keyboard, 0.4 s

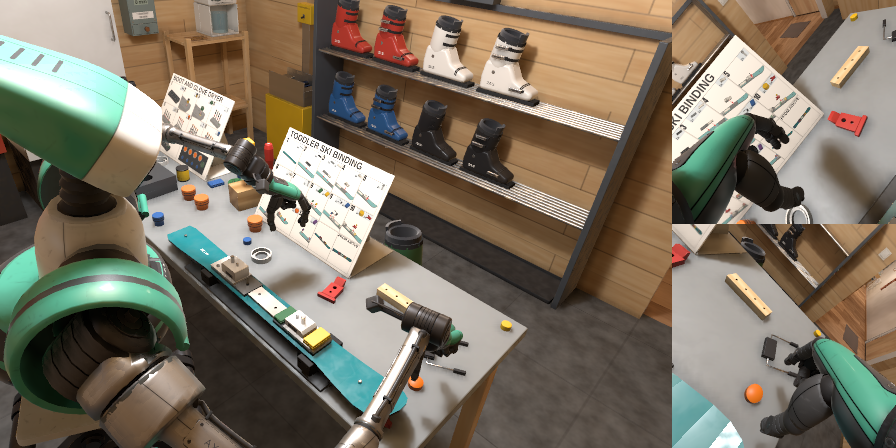R 213 726 626, 0 100 1, 53 -1 85, 54, tips 15 1 125, 15 95 127, 6 44 74, -10 40 66, -21 39 59. L -90 651 979, 0 100 1, -91 1 -42, 60, tips 15 -9 124, 24 -84 125, 6 -84 126, -10 -40 66, -21 -39 60. Base. Camera 817, 3 55 83, 100 -5 0

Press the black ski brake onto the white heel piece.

R> d25 f34 w77 q12 x10 thumb 0 5 0 index 0 -12 -1 ring 1 0 0 L> a9 r4 w27 e2
